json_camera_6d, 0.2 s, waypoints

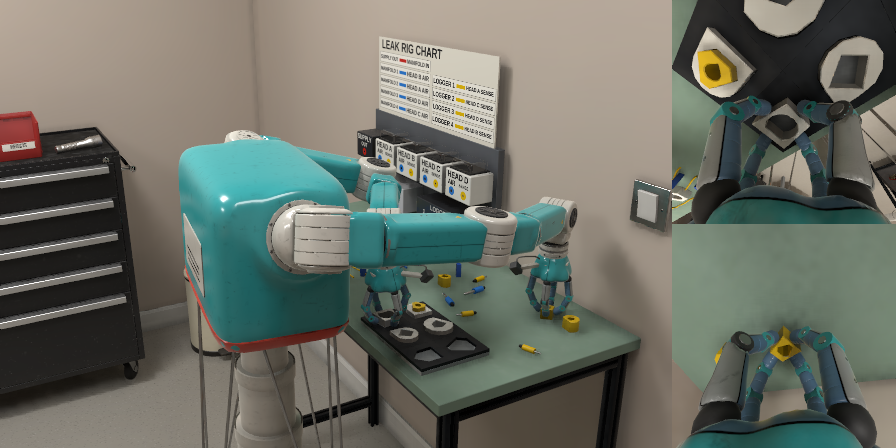R 460 181 1579, 2 94 35, 46 -32 83, 21, tips 0 -17 124, 18 0 124, 0 17 124, -18 0 124. L 108 195 1549, 6 90 42, 45 36 -82, 45, tips 0 28 123, 28 0 123, 0 -30 123, -27 0 122. Base. Camera 752, -2 -94 -35
{"right": {"position": [0.460, 0.181, 1.579], "rotation": [-0.887, -0.147, 0.439, 0.462, -0.318, 0.828], "gripper": 0.021, "thumb": [0.000, -0.017, 0.124], "index": [0.018, 0.000, 0.124], "middle": [0.000, 0.017, 0.124], "ring": [-0.018, 0.000, 0.124]}, "left": {"position": [0.108, 0.195, 1.549], "rotation": [0.889, -0.238, 0.391, 0.454, 0.356, -0.817], "gripper": 0.045, "thumb": [0.000, 0.028, 0.123], "index": [0.028, 0.000, 0.123], "middle": [0.000, -0.030, 0.123], "ring": [-0.027, 0.000, 0.122]}, "base": [0.000, 0.000, 0.000]}

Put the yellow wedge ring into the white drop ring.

{"right": {"position": [0.460, 0.174, 1.577], "rotation": [-0.887, -0.147, 0.439, 0.462, -0.318, 0.828], "gripper": 0.003, "thumb": [0.000, -0.004, 0.116], "index": [-0.003, 0.000, 0.112], "middle": [0.000, -0.004, 0.111], "ring": [0.002, 0.000, 0.112]}, "left": {"position": [0.108, 0.189, 1.547], "rotation": [0.889, -0.239, 0.390, 0.454, 0.357, -0.816], "gripper": 0.049, "thumb": [0.000, 0.029, 0.122], "index": [0.030, 0.000, 0.122], "middle": [0.000, -0.033, 0.123], "ring": [-0.030, 0.000, 0.122]}, "base": [0.000, 0.000, 0.000]}
